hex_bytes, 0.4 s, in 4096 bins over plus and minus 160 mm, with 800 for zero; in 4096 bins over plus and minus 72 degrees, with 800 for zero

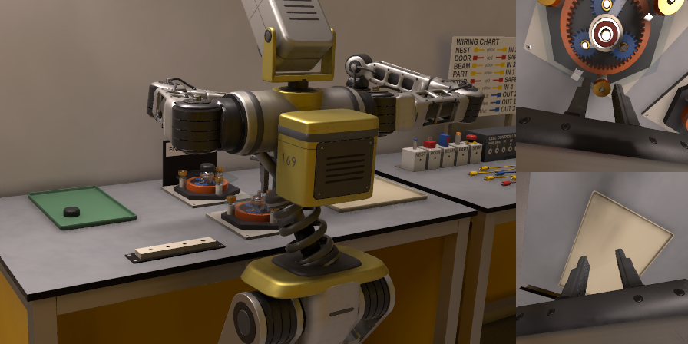R 274 387 1859, 0 100 0, -94 0 34, 40. L 54 489 1729, 0 100 0, -79 0 61, 32. Base. Camera 1409, 1 25 97, 100 -4 0

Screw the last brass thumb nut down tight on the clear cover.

800800800800800800A388007FF8007FB7FD2BCB63800800800
